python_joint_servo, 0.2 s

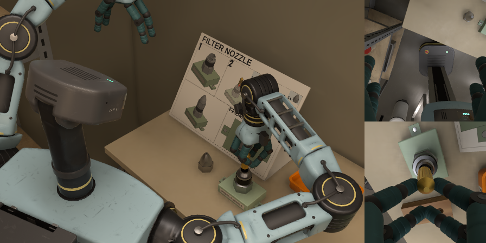R joints 94 51 -81 103 -85 102 -87, 471 -213 155, 0 0 -100, 76 -65 0, 13, tips 18 -14 130, 19 15 131, -19 5 127, -19 -5 127. L joints 148 9 -129 45 -33 115 -61, 474 141 449, 0 0 -100, 0 -100 0, 112, tips 19 66 131, 19 -66 131, -19 -66 131, -19 66 131. Torso joints 659. Base. Camera -373 -413 992, 70 33 -64, 43 -90 0
right.servo_j([1.638, 0.885, -1.408, 1.790, -1.487, 1.772, -1.522])
right.gripper.move(0.013)
right.move_thumb(0.018, -0.014, 0.130)
right.move_index(0.019, 0.015, 0.131)
right.move_middle(-0.019, 0.005, 0.127)
right.move_ring(-0.019, -0.005, 0.127)
left.servo_j([2.580, 0.154, -2.248, 0.784, -0.582, 2.011, -1.067])
left.gripper.move(0.112)
left.move_thumb(0.019, 0.066, 0.131)
left.move_index(0.019, -0.066, 0.131)
left.move_middle(-0.019, -0.066, 0.131)
left.move_ring(-0.019, 0.066, 0.131)
torso.move(0.659)
base.move(0.000, 0.000, 0.000)

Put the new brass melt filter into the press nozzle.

right.servo_j([1.632, 0.905, -1.410, 1.830, -1.512, 1.748, -1.508])
right.gripper.move(0.000)
right.move_thumb(0.018, 0.012, 0.116)
right.move_index(0.019, -0.025, 0.103)
right.move_middle(-0.019, -0.022, 0.107)
right.move_ring(-0.019, 0.023, 0.107)
left.servo_j([2.581, 0.154, -2.248, 0.786, -0.582, 2.011, -1.066])
